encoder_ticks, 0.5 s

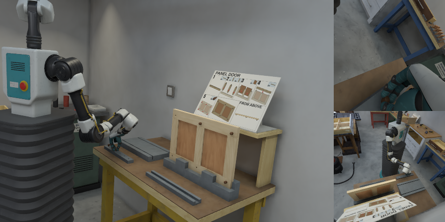R joints 12 11 92 48 -93 -87, 438 -195 29, 17 0 -99, 1 100 0, 4, tips 15 36 124, 24 56 126, 6 54 125, -10 40 61, -21 40 55. Torso joints 460. Base. Camera -1019 -1048 607, 92 34 -19, 36 -93 8
2186,2174,3099,2595,989,1064,4,15,36,124,24,56,126,6,54,125,-10,40,61,-21,40,55,460,0,0,2048

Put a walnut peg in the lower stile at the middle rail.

2187,2183,3136,2605,964,1092,0,16,50,120,23,48,122,5,48,122,-10,41,57,-21,41,52,460,0,0,2048
